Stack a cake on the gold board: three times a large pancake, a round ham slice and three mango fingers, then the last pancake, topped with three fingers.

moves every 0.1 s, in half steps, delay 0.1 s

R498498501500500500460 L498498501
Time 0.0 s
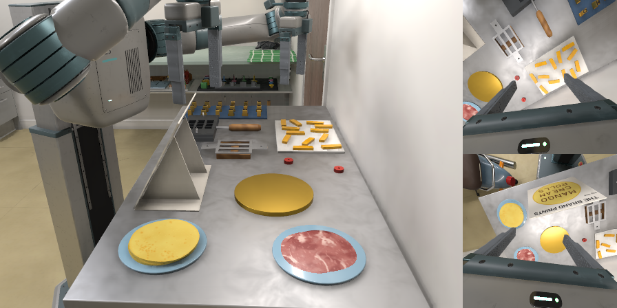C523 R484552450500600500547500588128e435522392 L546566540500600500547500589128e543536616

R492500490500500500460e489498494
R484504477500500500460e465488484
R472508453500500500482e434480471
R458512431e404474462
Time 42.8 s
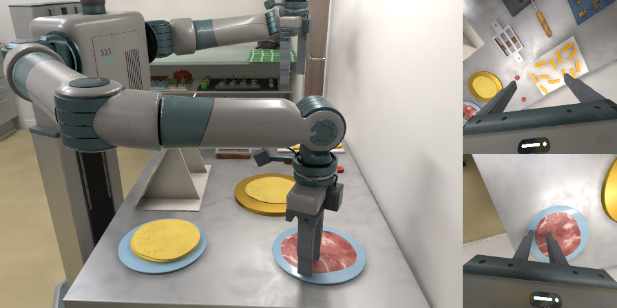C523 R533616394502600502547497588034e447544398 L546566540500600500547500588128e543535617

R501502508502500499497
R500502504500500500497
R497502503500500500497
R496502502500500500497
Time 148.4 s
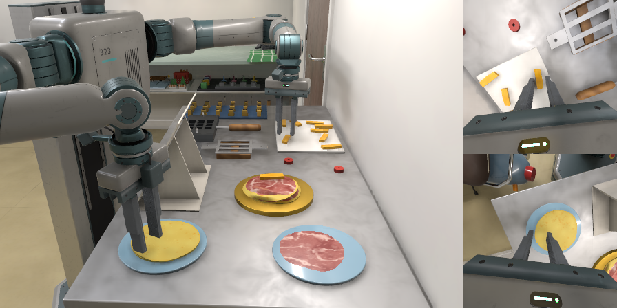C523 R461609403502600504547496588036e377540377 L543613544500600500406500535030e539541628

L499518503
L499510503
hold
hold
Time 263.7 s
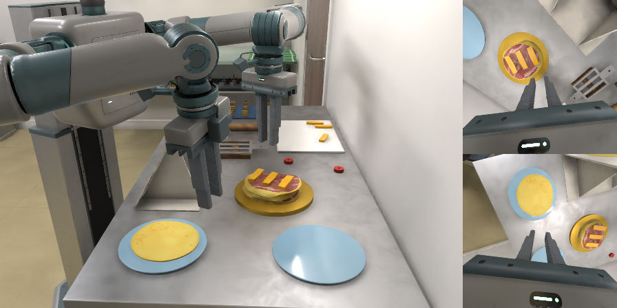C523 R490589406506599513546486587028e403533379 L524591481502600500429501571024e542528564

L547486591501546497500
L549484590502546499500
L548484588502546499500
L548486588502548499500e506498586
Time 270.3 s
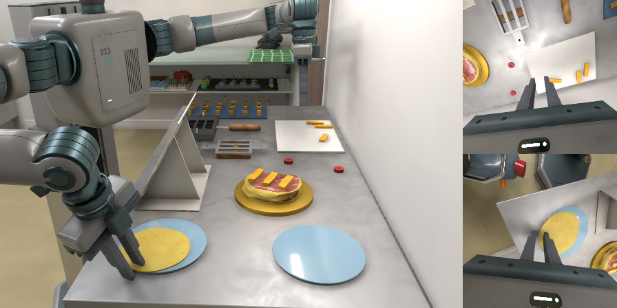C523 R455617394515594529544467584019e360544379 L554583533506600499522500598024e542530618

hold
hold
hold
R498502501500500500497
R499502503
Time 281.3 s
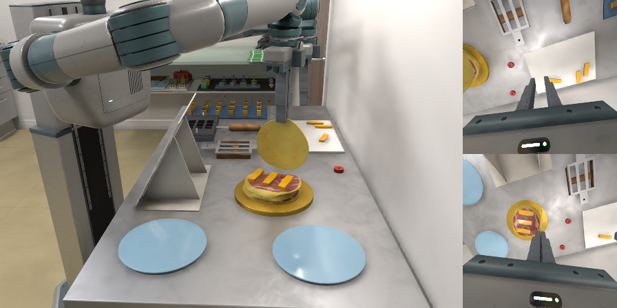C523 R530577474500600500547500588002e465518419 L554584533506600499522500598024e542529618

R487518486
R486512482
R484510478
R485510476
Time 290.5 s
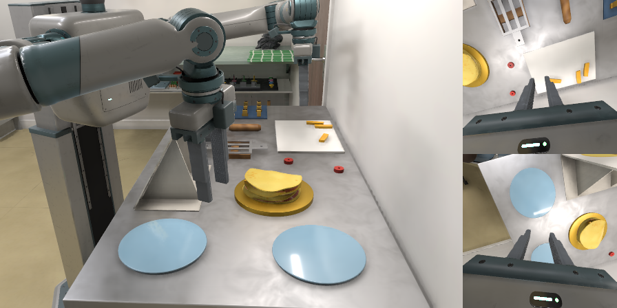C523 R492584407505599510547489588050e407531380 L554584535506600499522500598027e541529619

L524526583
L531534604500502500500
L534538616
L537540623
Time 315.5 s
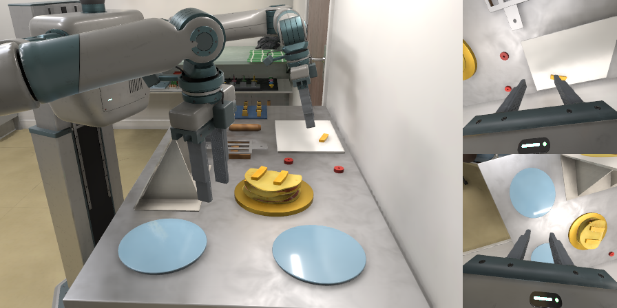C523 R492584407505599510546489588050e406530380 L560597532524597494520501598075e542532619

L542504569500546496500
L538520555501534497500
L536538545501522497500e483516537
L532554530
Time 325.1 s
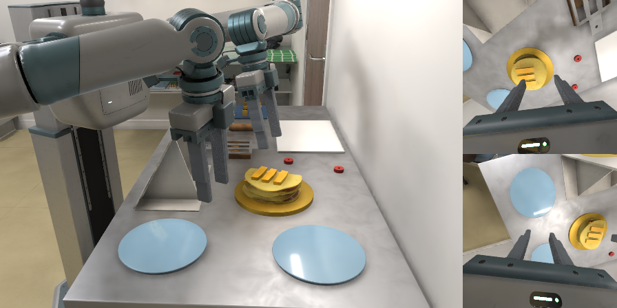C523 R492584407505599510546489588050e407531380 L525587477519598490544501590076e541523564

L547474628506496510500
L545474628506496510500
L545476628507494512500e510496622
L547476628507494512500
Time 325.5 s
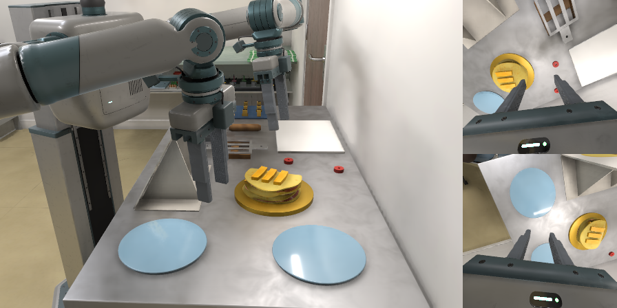C523 R492584407505599510547489588050e406531380 L532584494514599493543501590076e544523579

L547476628507494512500
L544478620505496511500
L539480609504496509500
L531482589505498507500
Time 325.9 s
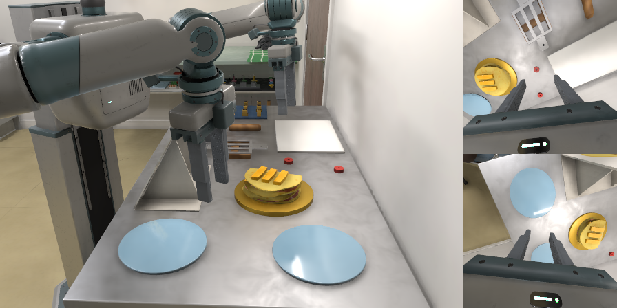C523 R492584407505599510546489588050e406531380 L539581513508600496540501592076e544523598

L522486567504498505500
L514490544503498503500
L506494526
hold
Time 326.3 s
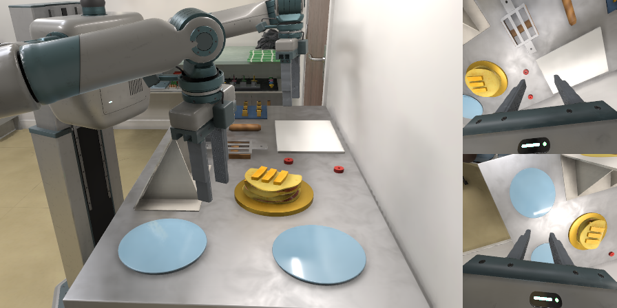C523 R492584407505599510547489588050e407531380 L543579524505600497539500592076e543523609

hold
hold
hold
hold
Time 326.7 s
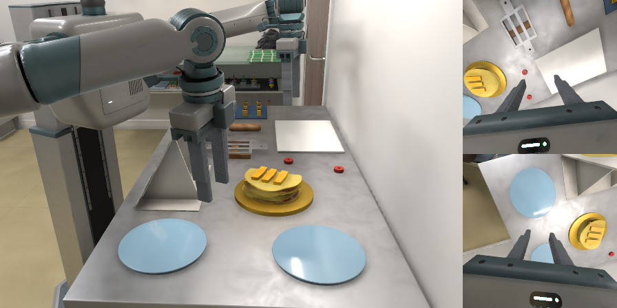C523 R492584407505599510547489588050e407531380 L543578524505600498539500592076e542523610

hold
hold
hold
hold
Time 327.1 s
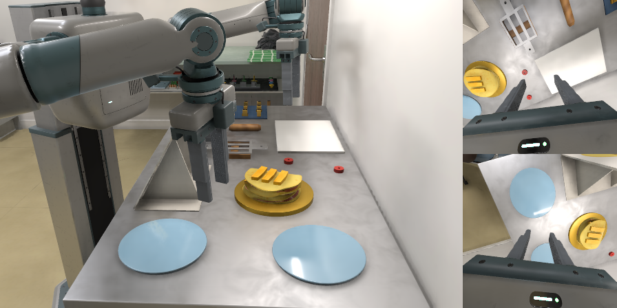C523 R492584407505599510546489588050e407531380 L543579524505600498539500592076e542523610

hold
hold
hold
hold
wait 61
done
